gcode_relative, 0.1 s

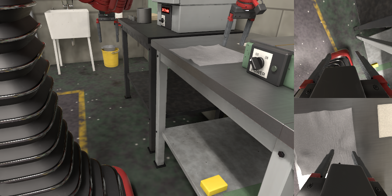R 673 -4 911, 4 25 -97, 98 -19 -1, 59. L 249 469 858, 0 0 -100, 97 -26 0, 80. Camera 123 -698 1087, 25 86 -45, 96 -28 -1

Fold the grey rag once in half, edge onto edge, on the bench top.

T1 G91 G1 X-0.7 Y1.8 Z1.2 A0.3 B-0.1 C1.6 S58.8
